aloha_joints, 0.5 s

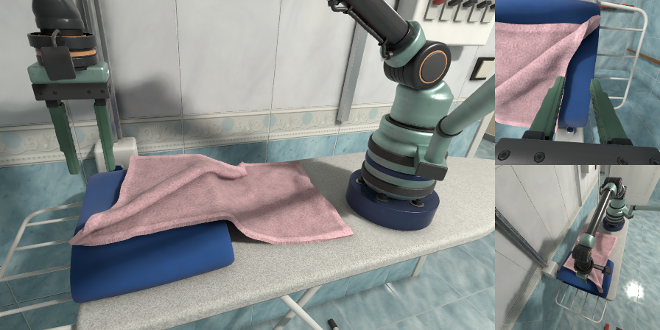R joints -41 53 51 77 87, 424 366 1036, 0 0 -100, 73 69 0, 36. Camera 69 610 1244, 36 -81 -47, -90 -43 5
[-0.713, 0.920, 0.882, 1.337, 1.524, 0.45]

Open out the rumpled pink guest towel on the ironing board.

[-0.504, 0.868, 0.995, 1.278, 1.347, 0.45]
